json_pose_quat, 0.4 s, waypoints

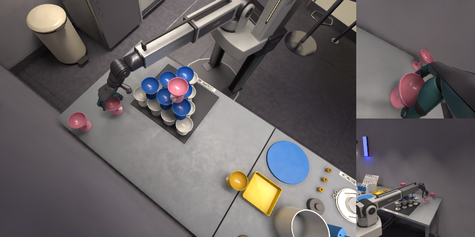R 904 118 95, 0 0 -100, 100 3 0, 83, tips 15 -2 122, 24 97 121, 6 94 123, -9 31 78, -18 32 70. Base. Camera 859 621 981, -22 -27 -94, -85 52 5
{"arm": {"position": [0.904, 0.118, 0.095], "rotation": [0.002, -0.697, -0.717, 0.000], "gripper": 0.083, "thumb": [0.015, -0.002, 0.122], "index": [0.024, 0.097, 0.121], "middle": [0.006, 0.094, 0.123], "ring": [-0.009, 0.031, 0.078], "little": [-0.018, 0.032, 0.070]}, "base": [0.000, 0.000, 0.000]}

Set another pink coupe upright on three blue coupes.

{"arm": {"position": [0.904, 0.118, 0.104], "gripper": 0.067, "thumb": [0.015, 0.009, 0.123], "index": [0.024, 0.094, 0.122], "middle": [0.006, 0.091, 0.123], "ring": [-0.009, 0.030, 0.074], "little": [-0.016, 0.031, 0.067]}}
